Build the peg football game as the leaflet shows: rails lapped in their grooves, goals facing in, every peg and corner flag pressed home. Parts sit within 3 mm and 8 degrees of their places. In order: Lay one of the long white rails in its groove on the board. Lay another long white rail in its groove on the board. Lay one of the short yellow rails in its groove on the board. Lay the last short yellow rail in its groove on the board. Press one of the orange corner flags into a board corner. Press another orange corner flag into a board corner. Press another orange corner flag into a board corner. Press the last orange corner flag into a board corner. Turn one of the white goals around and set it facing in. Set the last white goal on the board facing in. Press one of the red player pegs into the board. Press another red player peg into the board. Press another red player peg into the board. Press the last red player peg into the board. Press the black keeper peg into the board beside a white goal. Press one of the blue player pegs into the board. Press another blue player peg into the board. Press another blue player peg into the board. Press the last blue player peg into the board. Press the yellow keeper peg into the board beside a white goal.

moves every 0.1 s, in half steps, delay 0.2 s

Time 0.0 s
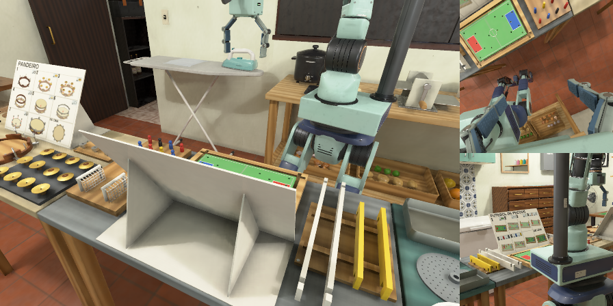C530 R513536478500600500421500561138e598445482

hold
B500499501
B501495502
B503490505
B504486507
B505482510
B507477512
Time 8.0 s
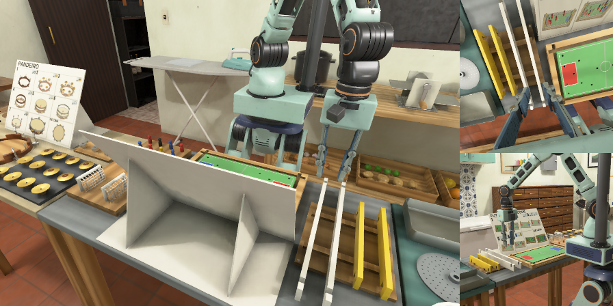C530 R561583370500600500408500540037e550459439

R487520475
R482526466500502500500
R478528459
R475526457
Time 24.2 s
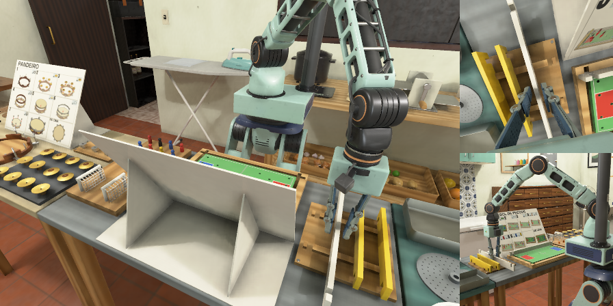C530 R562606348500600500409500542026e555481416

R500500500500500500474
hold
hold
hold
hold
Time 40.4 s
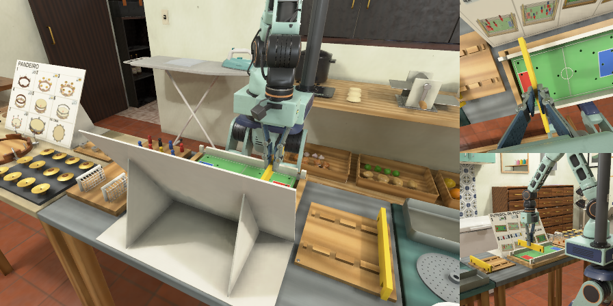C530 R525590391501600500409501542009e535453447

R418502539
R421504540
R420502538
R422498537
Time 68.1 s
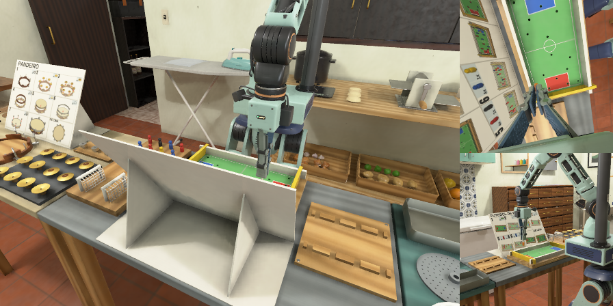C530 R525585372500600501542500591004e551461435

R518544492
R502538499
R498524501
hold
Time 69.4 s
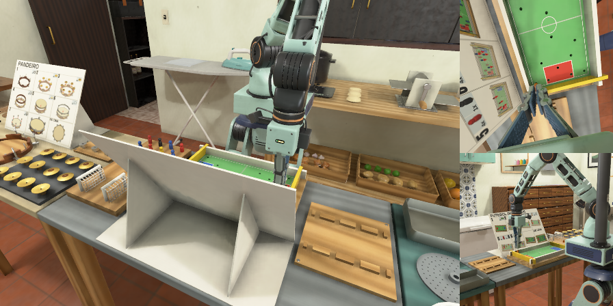C530 R530596369500600500542499591004e553467429

hold
hold
hold
hold
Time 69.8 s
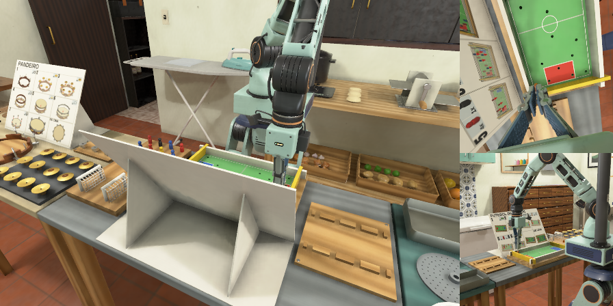C530 R530597369500600500542500591004e553467428

R499502503
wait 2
R500502500
R500504500
hold
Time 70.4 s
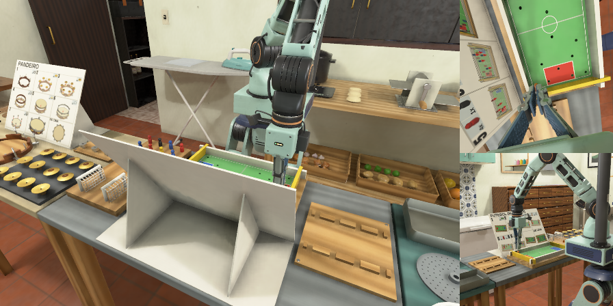C530 R530597369500600500542500591003e553467428

R501506497
hold
R500500500
hold
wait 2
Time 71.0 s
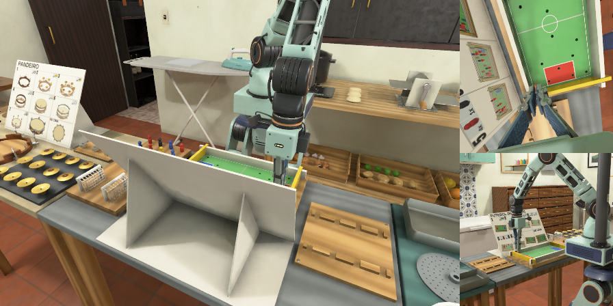C530 R530598369500600500542500591004e553467428

R500500500
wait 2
R500504500
R500506500
R500508500
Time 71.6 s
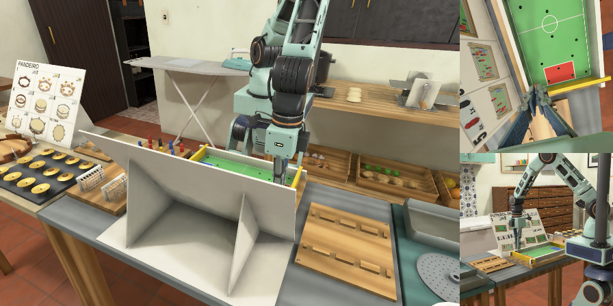C530 R530598369500600500542500591003e553467428

hold
hold
R500506500
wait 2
R502506499
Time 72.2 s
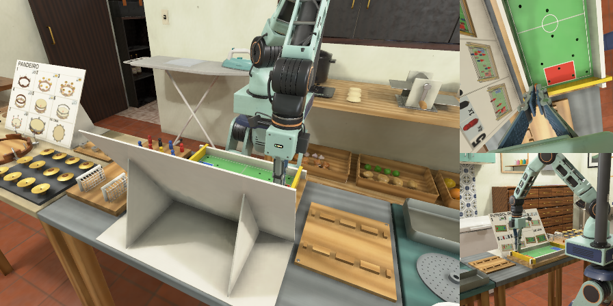C530 R530598369500600500542500591003e553468428

R499506498
hold
R498506501
hold
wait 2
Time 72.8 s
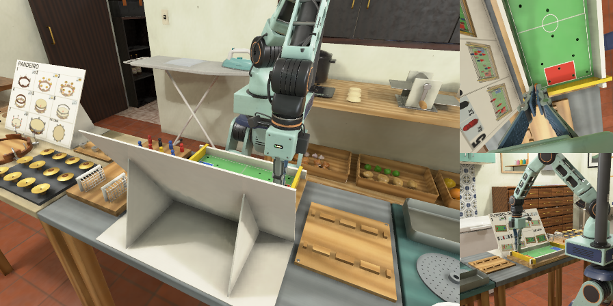C530 R530598369501600500542500591003e553468428

R500508500
R500510500
hold
R500510500502500499500
R498512501
R500512500
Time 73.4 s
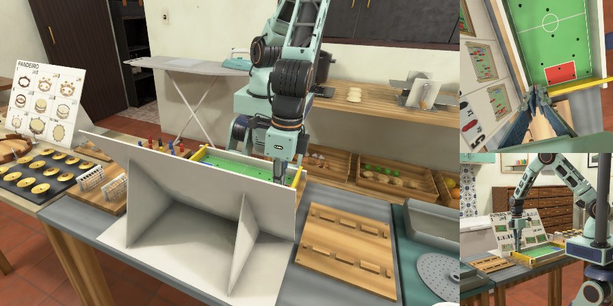C530 R530599369501600501542499591003e553468427

R500510500501500502500
R500512500
hold
R499514503502500499500
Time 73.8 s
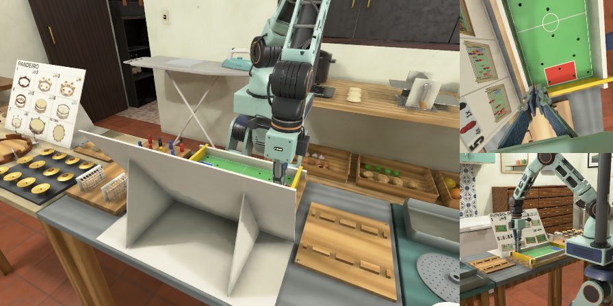C530 R530600369500600501542499591003e553469426

hold
R499516503503500501500
hold
R499502498500500500500
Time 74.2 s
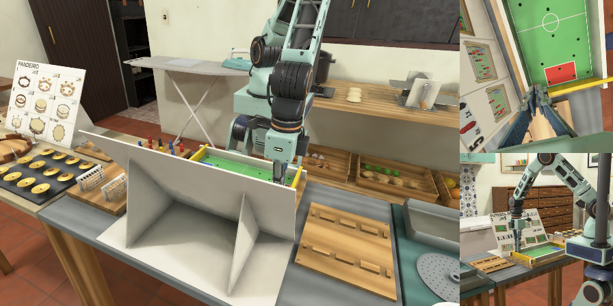C530 R530600369501600502542498591003e553469426

hold
hold
hold
hold
hold
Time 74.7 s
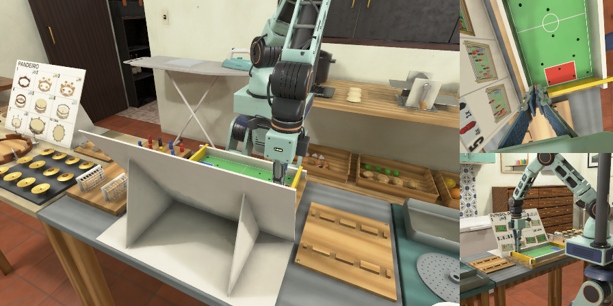C530 R530600368501600502542498591003e553469426

R500502500500500500514
R500502500500500500504
hold
R499500498
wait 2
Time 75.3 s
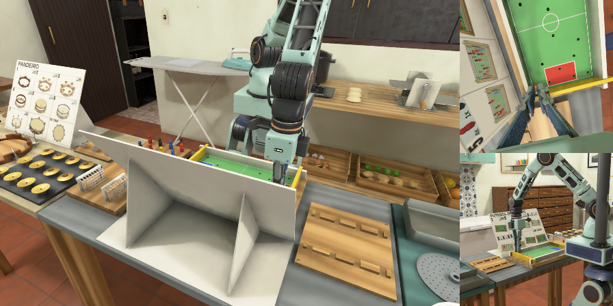C530 R530600368501600502542498591010e553469426

hold
R501492502
R501482502
R499470503
R496460505
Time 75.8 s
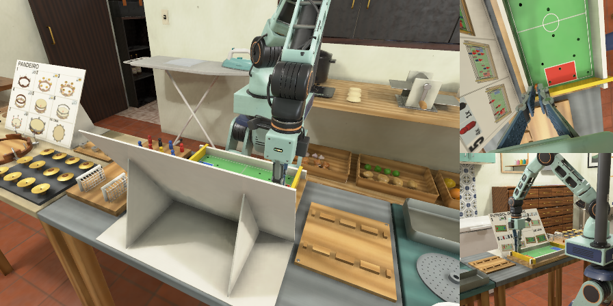C530 R530599368501600502542498591010e553468427

R473460514
R444468524
R424482533500502500500
R417492537500502500505
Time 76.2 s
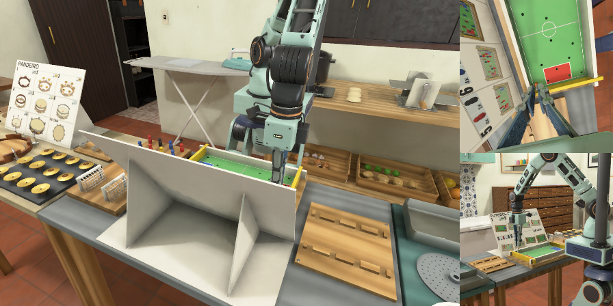C530 R526591371501600502542498591010e550463432

R413500537500500500500
R414504535500500500503
R413502537
R414500539
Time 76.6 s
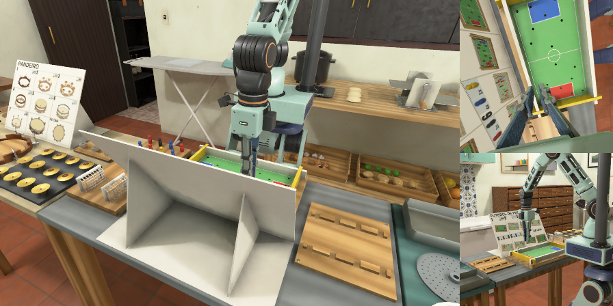C530 R508589378501600501542498591015e541461433

R412500540
R414500539498500501504
R412498540
R412498543501500502506
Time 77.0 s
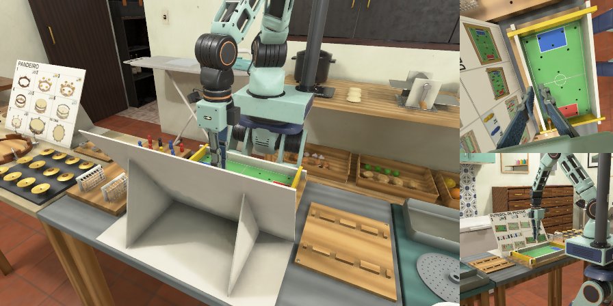C530 R489589386501600501542499591014e531461434

R410500544
R412502543
R417500540
R419498541
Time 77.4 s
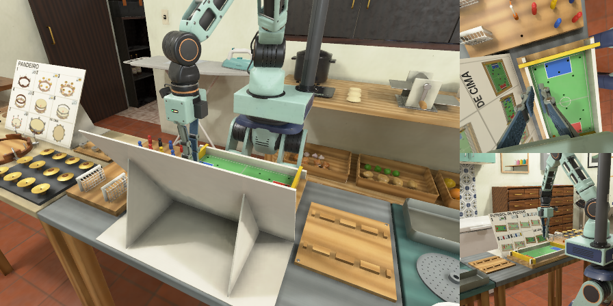C530 R469589395501600501542499591014e521462434

R415498541498500501500
R412500540
R412502543
R416506543
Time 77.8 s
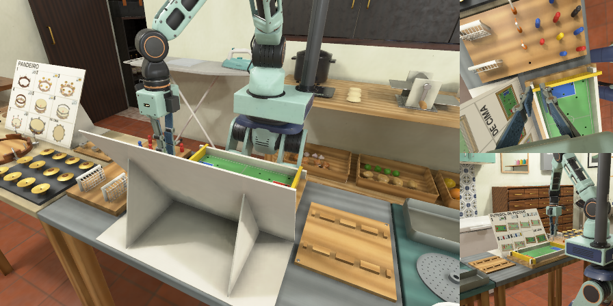C530 R451589404501600500542500591020e510465434

R425516538e452528493
R438528529
R465540516
R490544506
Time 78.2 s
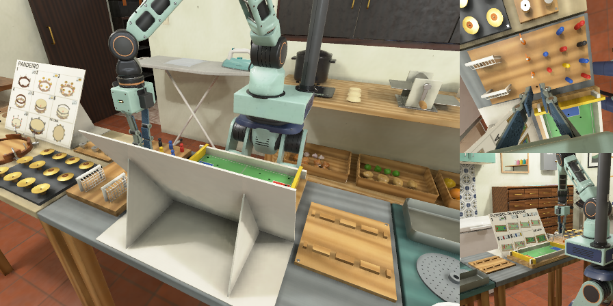C530 R434591412501600500542499591020e499470433

R502534499
R502522496
hold
R500502500
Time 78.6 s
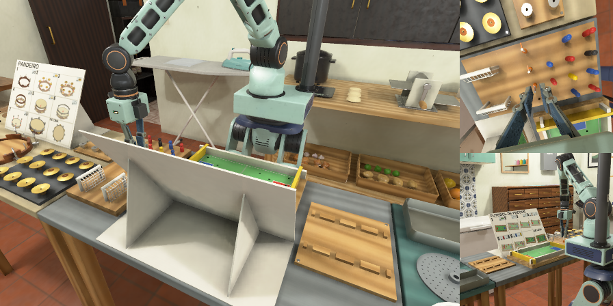C530 R431599413501600500542499591020e496474432

R500500500
hold
R499500498500500500495
R498498497
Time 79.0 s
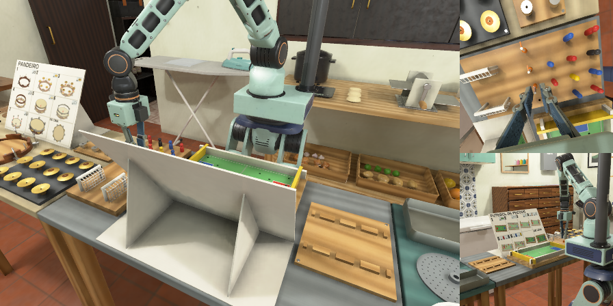C530 R431600413501600500542500591020e496474431

R498498497
R498500497
hold
hold
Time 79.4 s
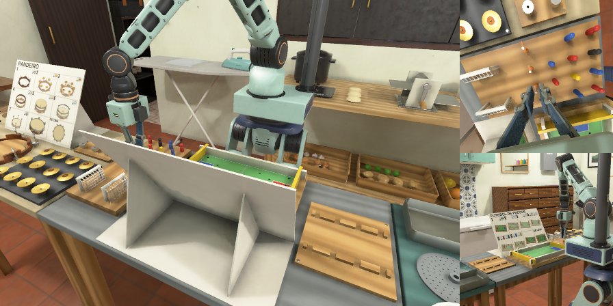C530 R430600412501600500542500591015e495474431

R501500502500500500485
hold
hold
hold
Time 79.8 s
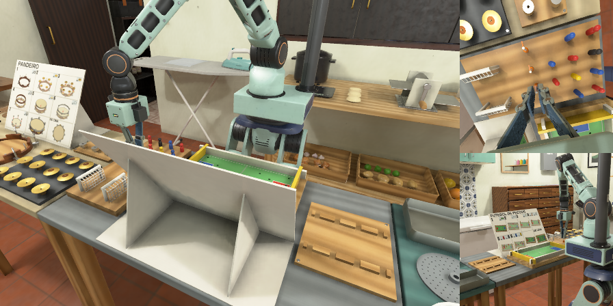C530 R431600413501600500542500591004e495474431

hold
hold
R499494498
R499486498
R499472498
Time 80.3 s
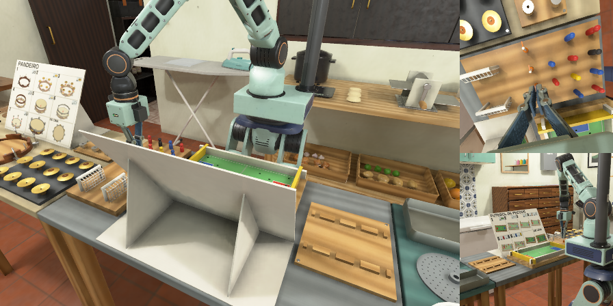C530 R430600412501600500542500591004e496474431

R501460497
R505448497
R514444496
R544458495
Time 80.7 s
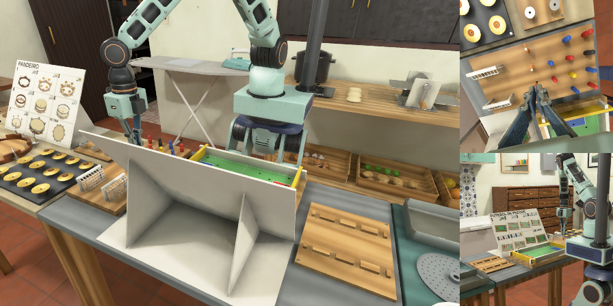C530 R431591412500600500542500591004e499470434

R574478491
R587494490
R589500489
R589500489
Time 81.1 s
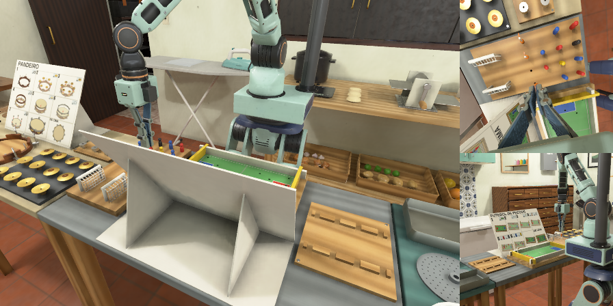C530 R444585411500600500542500591004e509463438

R592498487
R592498487
R591500488
R590502491
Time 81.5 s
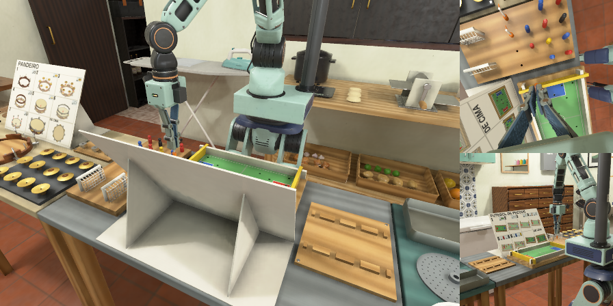C530 R464585408500600500542500591004e521457442

R588504492
R588502492
R591500488
R590500487
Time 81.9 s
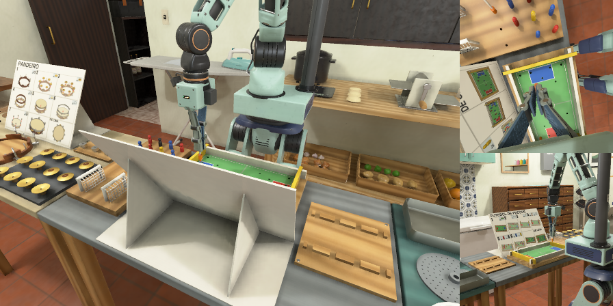C530 R484586407500600500542500591004e529453448

R590502487
R590502491
R595500495
R593500496
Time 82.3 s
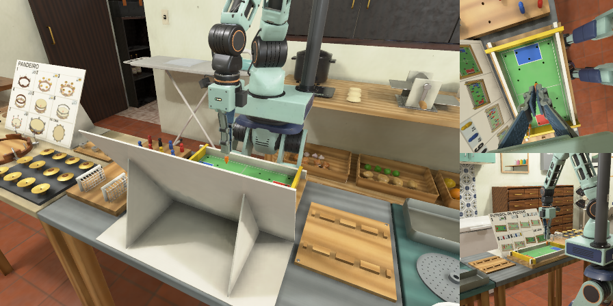C530 R503586404500600500542500591004e537451453

R591500493
R588500492
R588498492e530498512
R588498492
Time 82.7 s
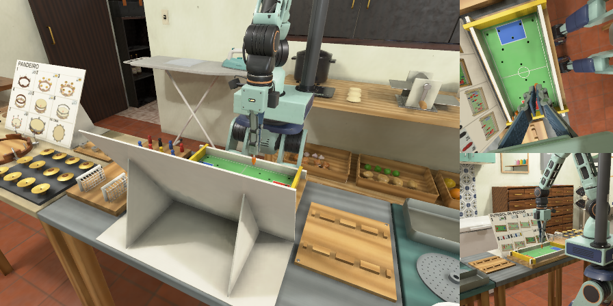C530 R523586403500600500542500591004e542449457

R588502492
R577514492
R559528493
R532536495
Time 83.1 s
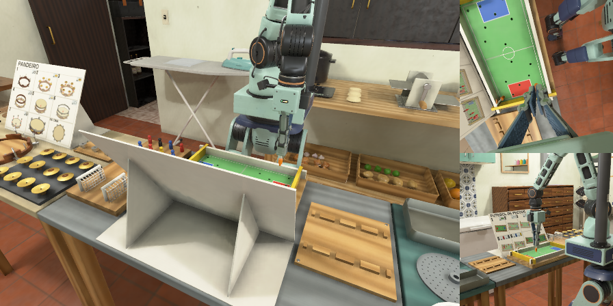C530 R542587402500600500542500591004e549450458

R511538498
R500530500
R497520499
hold
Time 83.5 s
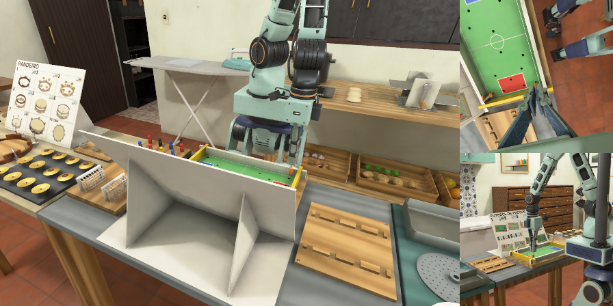C530 R546595401500600500542499591003e553453451

hold
hold
R499502498
R501504497
R499504498
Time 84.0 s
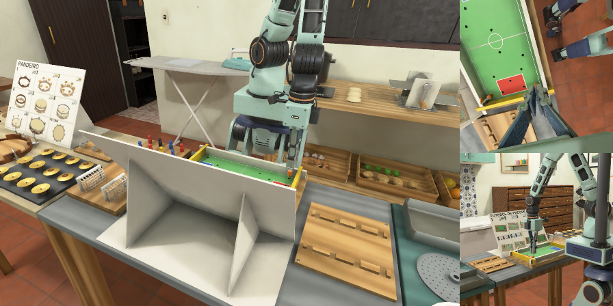C530 R546596401501600500542500591004e553453450

R499504498
R498504501
R500504500
hold
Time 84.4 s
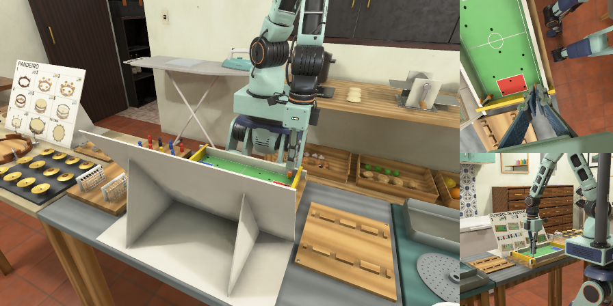C530 R546597401501600500542500591004e553454449

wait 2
R500502500
hold
R501504502
R502504503
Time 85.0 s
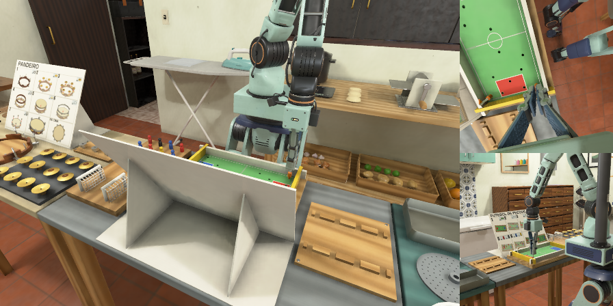C530 R546597401501600500542499591004e553454449

R501504502
hold
R500504500
R500506500
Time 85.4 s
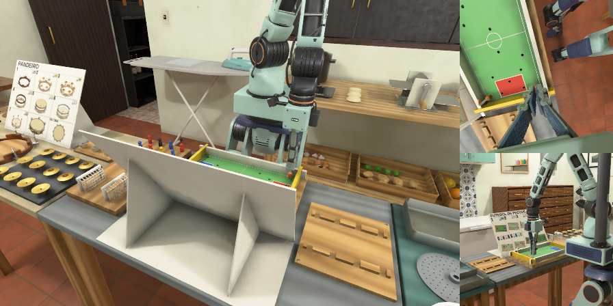C530 R546598401500600500542500591003e554454449

hold
R500506500
hold
R500506500
R500508500
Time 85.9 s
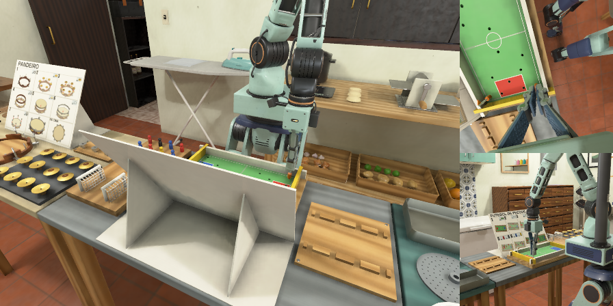C530 R546598401501600500542500591003e554454448

R502510499
hold
R502508499
R502508499
hold
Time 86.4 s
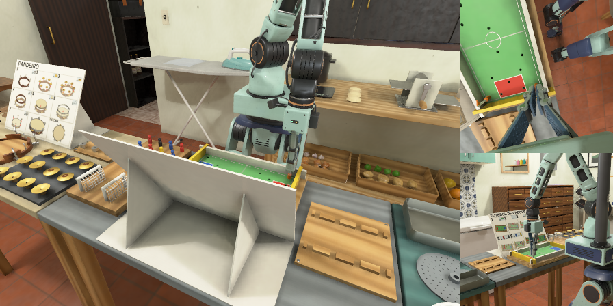C530 R546599401500600500542500591003e554455447

R502508499
hold
R500508500
hold
R498510501
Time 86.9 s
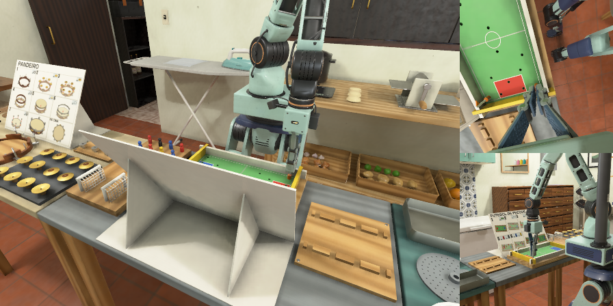C530 R546599401500600500542500591003e554455447

R500512500
R500514500
hold
hold
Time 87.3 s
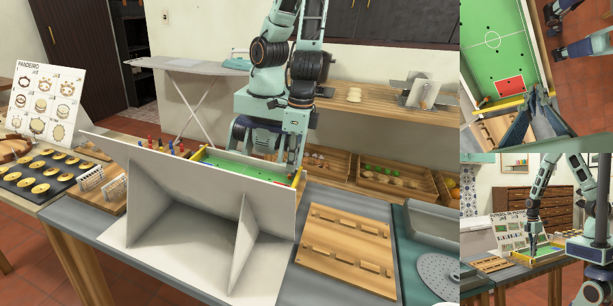C530 R546599401501600500542500591004e554455447

hold
R500508500
R500504500501500502514
R500504500500500500504
hold
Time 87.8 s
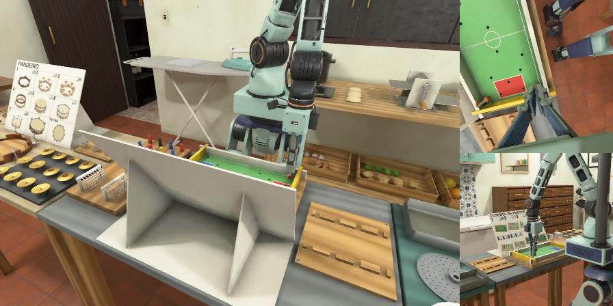C530 R546600401500600500542500591007e554455447

hold
hold
hold
hold
hold
